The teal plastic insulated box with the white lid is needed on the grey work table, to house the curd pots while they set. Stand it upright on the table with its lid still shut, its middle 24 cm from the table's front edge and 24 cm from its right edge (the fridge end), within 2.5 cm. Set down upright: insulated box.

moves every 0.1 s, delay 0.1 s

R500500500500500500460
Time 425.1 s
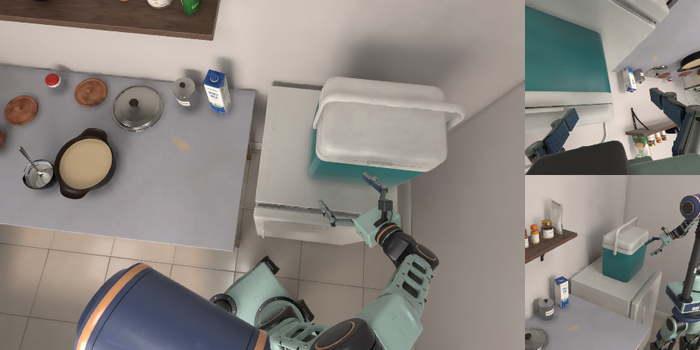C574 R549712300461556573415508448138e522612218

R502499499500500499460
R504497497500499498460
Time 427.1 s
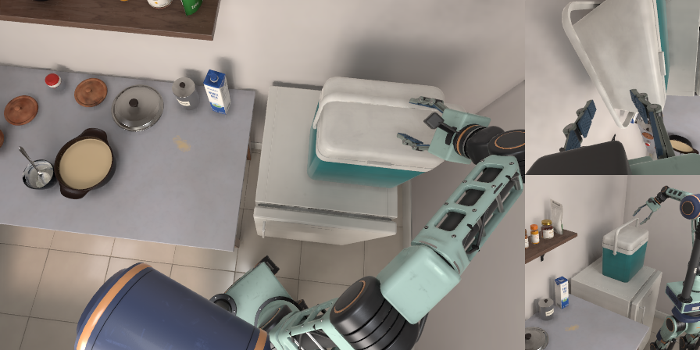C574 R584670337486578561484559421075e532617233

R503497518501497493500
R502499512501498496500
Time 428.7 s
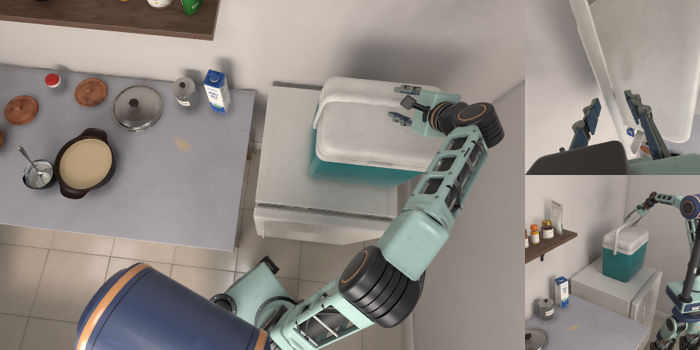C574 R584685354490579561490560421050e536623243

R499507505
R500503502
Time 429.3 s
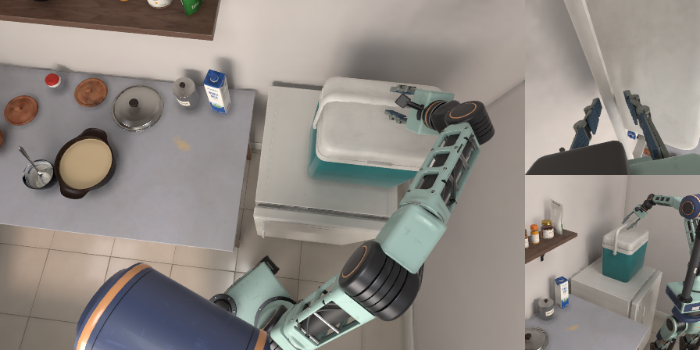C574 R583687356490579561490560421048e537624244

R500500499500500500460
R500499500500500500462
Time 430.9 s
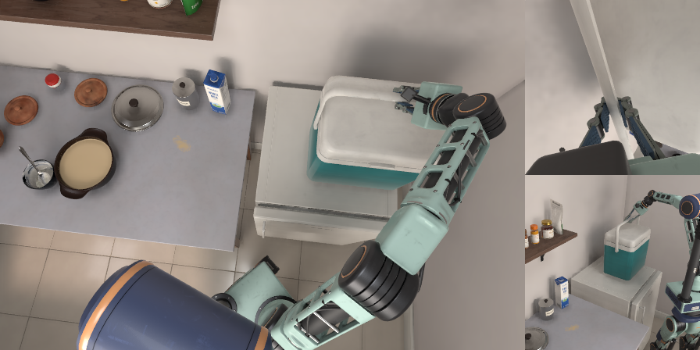C574 R584678356490578561490561421014e536623243

R499485496
hold
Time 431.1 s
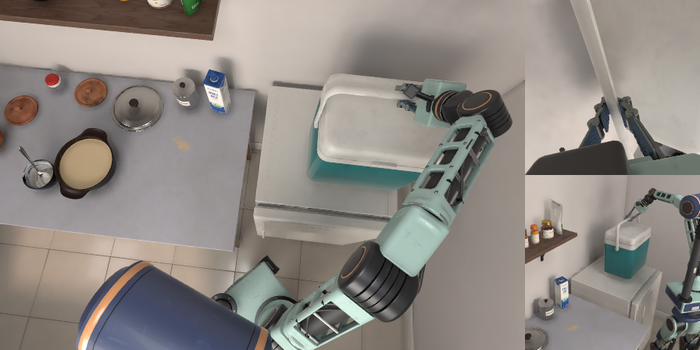C574 R584677356490578561490561421014e536623243

hold
hold
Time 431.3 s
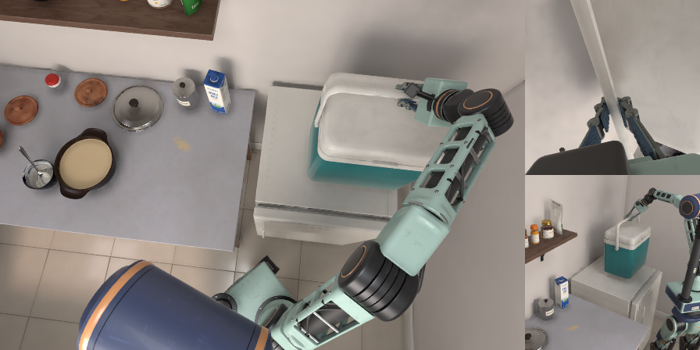C574 R584677356490578562491561421014e536623243

R499490496498500501500
hold
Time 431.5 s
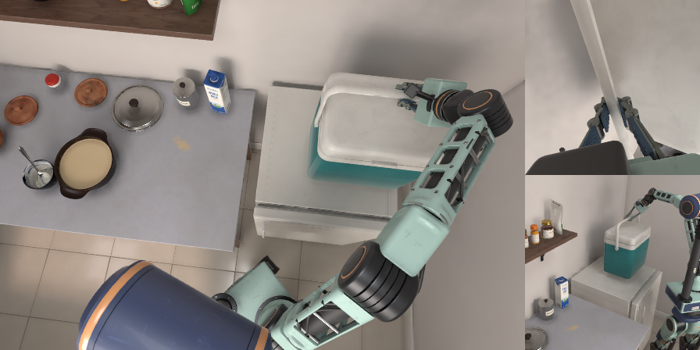C574 R584676356490578561490561421014e536623243

R499491496498500501500
hold
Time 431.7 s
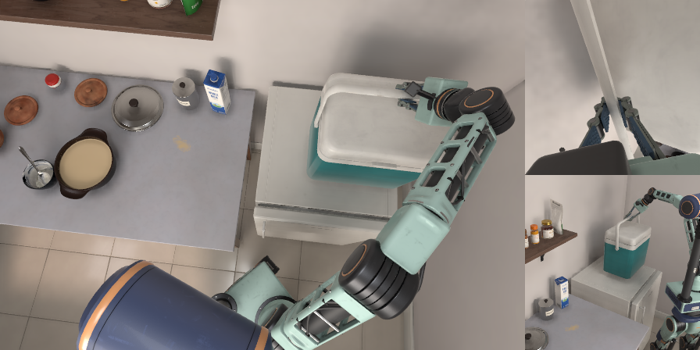C574 R584677356490579561490560421014e536624244

hold
hold
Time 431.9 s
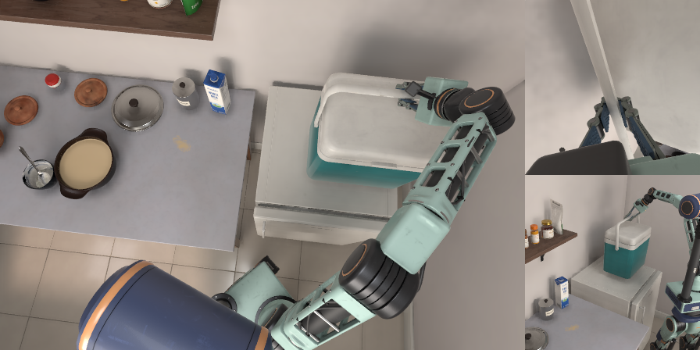C574 R584677356490579561490560421014e536624244

hold
R498490495
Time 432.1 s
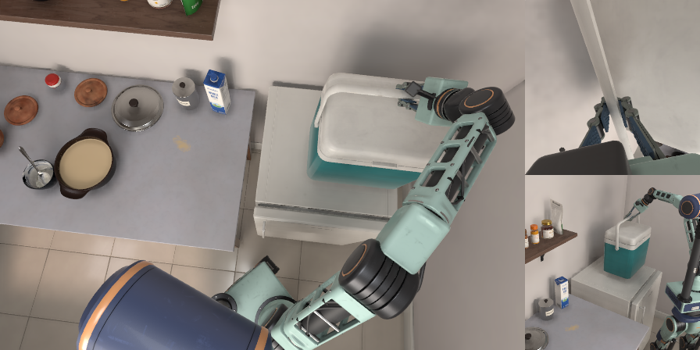C574 R584677356490579561490560421014e536624244

R497488494
R497488493
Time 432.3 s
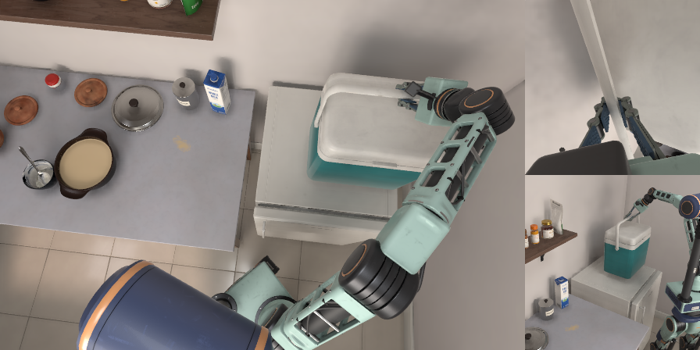C574 R584676356490579561490560421014e536623244

hold
hold
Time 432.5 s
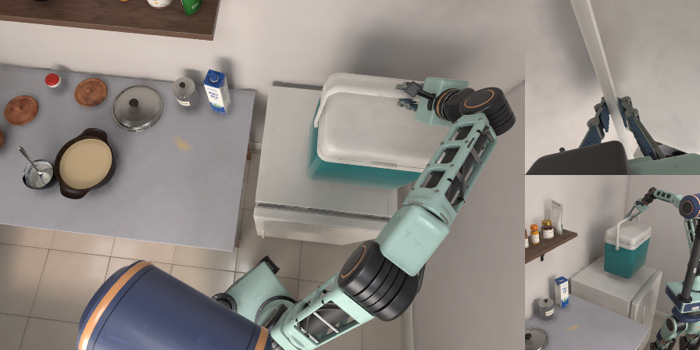C574 R583676355490579561490560421014e536623243

R499491496
hold
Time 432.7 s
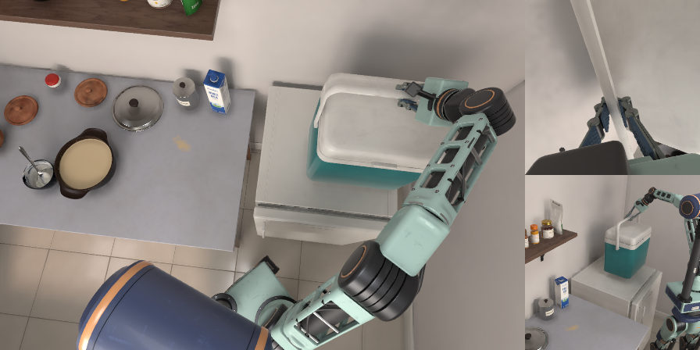C574 R584676356490579561490560421014e536623243

R497490495
R495490495
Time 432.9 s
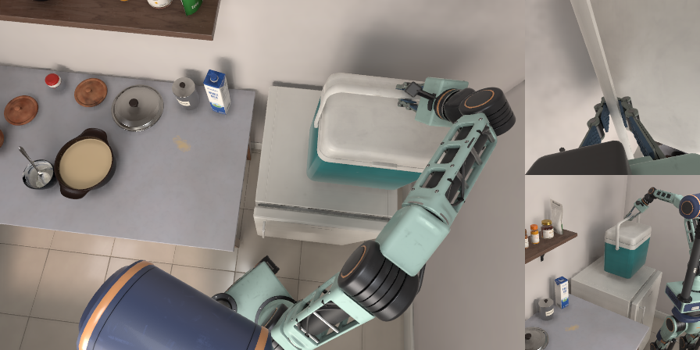C574 R583676355490579561490560421014e535623243

R492491495
R489491494498499501500
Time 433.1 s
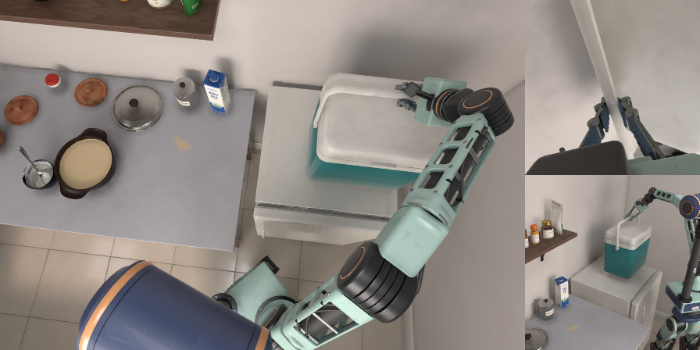C574 R582676355490579561490560421014e535622243

R484491494
R479490493498498501500
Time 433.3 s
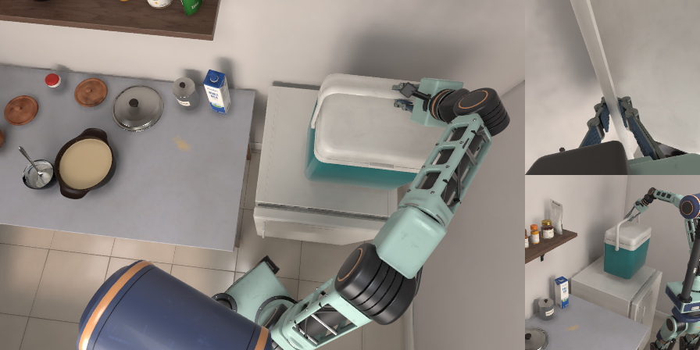C574 R580676355490579560491560420014e533621242

R474490493499497502500
R470490492499495502500
